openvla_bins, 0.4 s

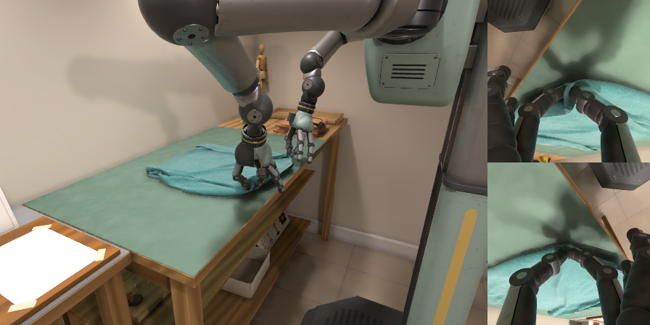R 170 -39 1060, -28 93 23, 43 33 -84, 0, tips 0 -11 146, 23 79 144, 0 6 148, -23 79 144. L 20 61 808, -3 77 63, -99 5 -11, 0, tips 0 8 144, 23 -79 145, 0 -6 147, -23 -78 145. Base. Camera 1207, -1 -93 -36

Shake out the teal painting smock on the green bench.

128 128 128 128 128 128 116 128 95 136 128 141 119 128 173 142 128 141 119 128 128 128 128 128 128 118 128 161 135 128 115 119 128 85 141 128 116 120 128 128 128
